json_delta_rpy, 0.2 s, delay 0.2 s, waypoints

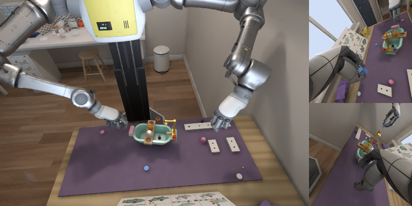R 445 -36 121, -1 0 -100, 20 98 0, 57, tips 13 14 134, 26 87 136, 7 87 135, -11 44 71. L 575 420 239, 2 -1 -100, -61 79 -2, 17, tips 16 -33 134, 26 -66 136, 7 -66 136, -11 -47 60. Base. Camera 947 163 780, -69 1 -72, 6 100 -5

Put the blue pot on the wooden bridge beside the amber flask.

{"right": {"position": {"x": -0.1, "y": 0.3, "z": 0.5}, "rotation": {"roll": 0.0, "pitch": 0.2, "yaw": 0.1}, "thumb": {"thumb_x": -0.1, "thumb_y": 0.1, "thumb_z": 0.0}, "index": {"index_x": 0.0, "index_y": 0.2, "index_z": 0.0}, "ring": {"ring_x": 0.0, "ring_y": -0.2, "ring_z": -0.6}}, "left": {"position": {"x": -62.6, "y": -130.4, "z": 18.7}, "rotation": {"roll": -0.8, "pitch": 0.1, "yaw": -25.4}, "grip": 0.01, "thumb": {"thumb_x": 0.9, "thumb_y": -11.1, "thumb_z": -3.0}, "index": {"index_x": -0.6, "index_y": 3.5, "index_z": -1.2}, "middle": {"middle_x": -0.2, "middle_y": 6.2, "middle_z": -2.3}, "ring": {"ring_x": 0.0, "ring_y": 0.6, "ring_z": 0.4}}, "base": {"forward": -0.3, "left": 0.1, "turn_left": 0.0}}
